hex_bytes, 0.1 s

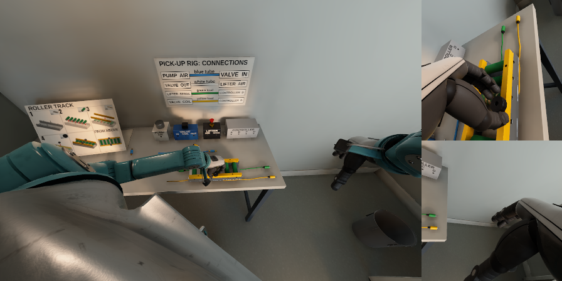R 336 322 200, 0 100 0, 57 0 82, 96, tips 15 -12 123, 21 106 124, 4 106 125. L 24 593 343, -2 100 1, -79 -1 -62, 34, tips 15 -22 125, 24 -71 125, 7 -71 125. Base. Head 35 47. Camera 669, 0 73 68, 100 0 0

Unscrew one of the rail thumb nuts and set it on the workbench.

8008008008008008000008008008008008008008008008008038047FD8047F8A2DA4A800800800800800800800800800800800800800800
